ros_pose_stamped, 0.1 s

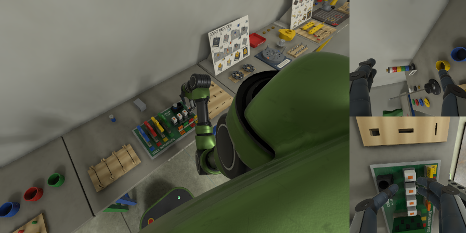R 467 -426 94, -7 1 -100, -100 -4 7, 39, tips 0 -28 145, 12 28 146, -12 28 147. L 498 532 266, 75 56 -37, -29 -22 -93, 126, tips 0 75 145, 12 -74 147, -12 -74 147. Base. Head -37 57. Camera 88 -42 807, 43 -33 -84, -60 -80 0
right_pose: {position: {x: 0.4673, y: -0.4261, z: 0.0943}, orientation: {x: 0.721, y: -0.692, z: -0.029, w: 0.022}}
right_gripper: {position: 0.0390}
right_thumb: {thumb_x: 0.0000, thumb_y: -0.0285, thumb_z: 0.1454}
right_index: {index_x: 0.0115, index_y: 0.0277, index_z: 0.1463}
right_middle: {middle_x: -0.0115, middle_y: 0.0276, middle_z: 0.1466}
left_pose: {position: {x: 0.4975, y: 0.5315, z: 0.2657}, orientation: {x: -0.740, y: 0.370, z: -0.253, w: 0.502}}
left_gripper: {position: 0.1261}
left_thumb: {thumb_x: 0.0000, thumb_y: 0.0752, thumb_z: 0.1454}
left_index: {index_x: 0.0115, index_y: -0.0741, index_z: 0.1465}
left_middle: {middle_x: -0.0115, middle_y: -0.0741, middle_z: 0.1465}
base: {forward: 0.0000, left: 0.0000, turn_left: 0.000}
head: {pan: -0.648, tilt: 0.999}

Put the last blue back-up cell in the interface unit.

right_pose: {position: {x: 0.4986, y: -0.3763, z: 0.1146}, orientation: {x: 0.739, y: -0.673, z: -0.030, w: 0.019}}
right_gripper: {position: 0.0395}
right_thumb: {thumb_x: 0.0000, thumb_y: -0.0291, thumb_z: 0.1455}
right_index: {index_x: 0.0115, index_y: 0.0272, index_z: 0.1462}
right_middle: {middle_x: -0.0115, middle_y: 0.0277, middle_z: 0.1466}
left_pose: {position: {x: 0.4979, y: 0.5317, z: 0.2653}, orientation: {x: -0.740, y: 0.370, z: -0.253, w: 0.502}}
head: {pan: -0.645, tilt: 1.000}
